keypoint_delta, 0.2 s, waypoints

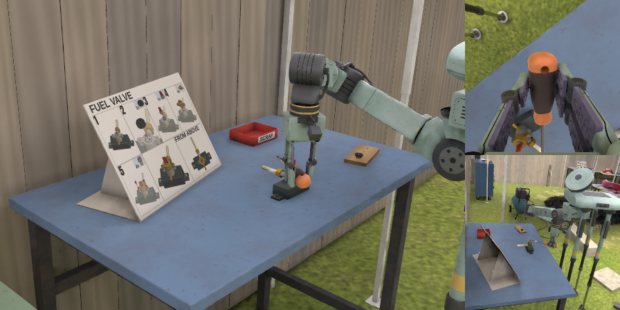R 170 497 1202, 1 100 0, -98 0 -22, 32. Base. Camera 631, 1 35 94, 100 -3 0

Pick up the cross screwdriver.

R491503478484500505512500498 B500500500
